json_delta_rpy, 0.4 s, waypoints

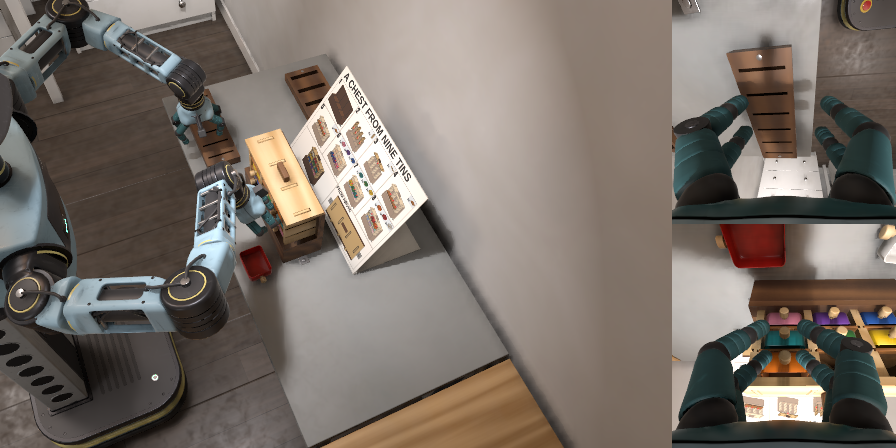R 525 -99 152, 45 0 -89, 0 100 0, 26, tips 19 -22 131, 19 21 131, -19 21 131, -19 -21 131. L 472 230 111, 8 13 -99, -99 10 -7, 71, tips 19 44 131, 19 -43 131, -19 -43 131, -19 43 131. Base. Camera 282 -779 1352, 27 43 -86, 91 -41 8

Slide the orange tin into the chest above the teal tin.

{"right": {"position": {"x": 6.3, "y": -0.7, "z": 0.0}, "rotation": {"roll": 0.0, "pitch": -0.1, "yaw": 0.0}, "thumb": {"thumb_x": 0.0, "thumb_y": -0.2, "thumb_z": 0.1}, "index": {"index_x": 0.0, "index_y": -0.5, "index_z": -0.7}, "middle": {"middle_x": 0.0, "middle_y": 0.4, "middle_z": -0.7}, "ring": {"ring_x": 0.0, "ring_y": -0.4, "ring_z": -0.7}}, "left": {"position": {"x": -0.2, "y": -0.2, "z": 0.2}, "rotation": {"roll": -0.1, "pitch": -0.1, "yaw": -0.3}, "grip": 0.64, "thumb": {"thumb_x": 0.0, "thumb_y": 0.2, "thumb_z": 0.0}, "index": {"index_x": 0.0, "index_y": -0.4, "index_z": 0.0}, "middle": {"middle_x": 0.0, "middle_y": -0.3, "middle_z": 0.0}, "ring": {"ring_x": 0.0, "ring_y": 0.3, "ring_z": 0.0}}, "base": {"forward": -0.3, "left": 0.0, "turn_left": 0.0}}
